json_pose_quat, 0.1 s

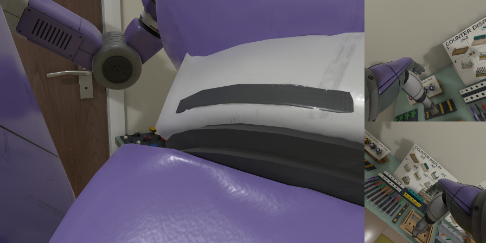R 352 -349 261, 0 0 -100, 100 0 0, 96, tips 15 -12 123, 21 106 124, 4 106 125, -13 107 122. L 553 14 310, 0 0 -100, -100 0 0, 96, tips 15 12 123, 21 -106 124, 4 -106 125, -13 -107 122. Base. Camera 83 -458 339, 51 82 -27, 85 -53 1
{"right": {"position": [0.352, -0.349, 0.261], "rotation": [0.000, 0.707, 0.707, 0.000], "gripper": 0.096, "thumb": [0.015, -0.012, 0.123], "index": [0.021, 0.106, 0.124], "middle": [0.004, 0.106, 0.125], "ring": [-0.013, 0.107, 0.122]}, "left": {"position": [0.553, 0.014, 0.310], "rotation": [0.000, 0.707, -0.707, 0.000], "gripper": 0.096, "thumb": [0.015, 0.012, 0.123], "index": [0.021, -0.106, 0.124], "middle": [0.004, -0.106, 0.125], "ring": [-0.013, -0.107, 0.122]}, "base": [0.000, 0.000, 0.000]}

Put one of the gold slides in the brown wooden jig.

{"left": {"gripper": 0.084, "index": [0.017, -0.106, 0.124], "middle": [0.004, -0.062, 0.110], "ring": [-0.013, -0.065, 0.116]}}
